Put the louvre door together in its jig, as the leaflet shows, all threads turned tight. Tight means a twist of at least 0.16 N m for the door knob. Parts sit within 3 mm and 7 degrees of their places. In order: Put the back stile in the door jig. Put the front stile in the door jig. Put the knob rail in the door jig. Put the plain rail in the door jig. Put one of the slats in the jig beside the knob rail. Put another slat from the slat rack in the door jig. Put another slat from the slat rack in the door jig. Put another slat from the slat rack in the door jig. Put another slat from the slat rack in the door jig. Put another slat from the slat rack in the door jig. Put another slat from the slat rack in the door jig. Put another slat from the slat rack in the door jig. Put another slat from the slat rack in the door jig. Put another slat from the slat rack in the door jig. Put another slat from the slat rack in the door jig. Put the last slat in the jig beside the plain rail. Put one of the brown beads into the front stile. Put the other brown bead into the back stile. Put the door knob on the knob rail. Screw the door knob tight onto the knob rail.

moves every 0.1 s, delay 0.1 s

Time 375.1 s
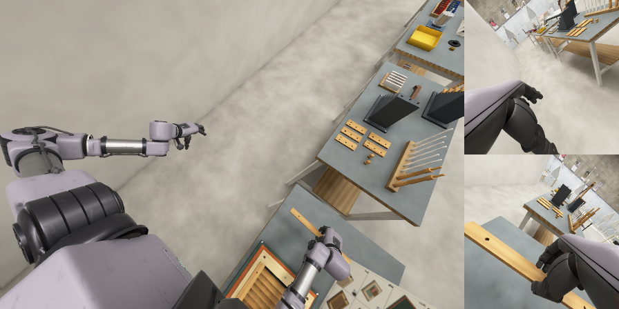C567 R611719233501600501571498570023t515527624i522564625m505564625r488543556l472540551e531654168 L455675345500600500432500427096t515512623i526395624m505394625r484394622l460398603e371594294

B488537477
B485548471
B483554468
B483555467
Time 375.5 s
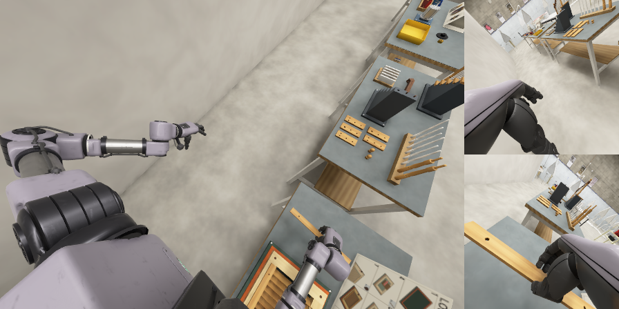C567 R606719234501600501572499570023t515527624i522564625m505564625r488543556l472540551e528654169 L451675347500600500431500427096t515512623i526395624m505394625r484394622l460398603e368593295

B485551468
B487543473
B491530481
B495515491
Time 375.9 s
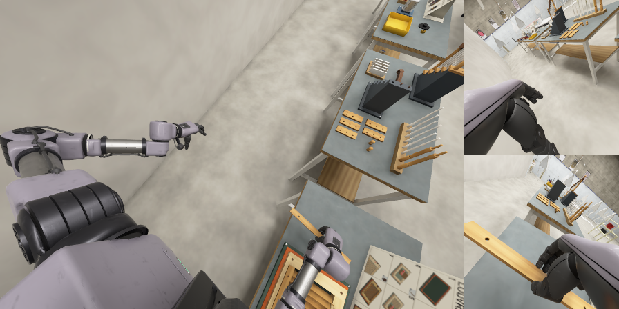C566 R610717236501600501571498571023t515527624i522564625m505564625r488543556l472540551e532652169 L454673347500600500432500427096t515512623i526395624m505394625r484394622l460398603e372591295

hold
hold
hold
hold
